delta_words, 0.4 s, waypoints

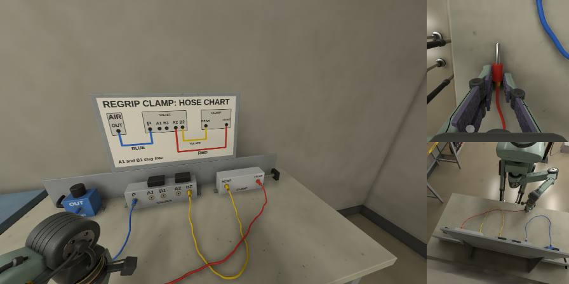R -245 479 165, 0 100 0, -34 0 94, 17. Base. Camera 500, 0 36 93, 100 0 0

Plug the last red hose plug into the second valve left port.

R right 0 tipaway 0 close 17 B500500500
